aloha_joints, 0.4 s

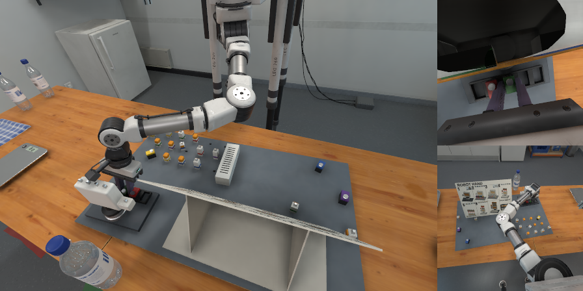R joints -29 73 82 81 -68 -81 -59, 860 -152 54, 21 -13 -97, 13 -98 16, 23. Torso joints 612. Base. Camera 1057 317 591, -63 -34 -70, -41 91 -8
[-0.500, 1.277, 1.439, 1.418, -1.181, -1.417, -1.037, 0.21, 0.612, 0.000, 0.000, 0.000]

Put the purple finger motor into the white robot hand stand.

[-0.584, 1.354, 1.376, 1.523, -1.265, -1.524, -1.031, 0.34, 0.613, 0.000, 0.000, 0.000]
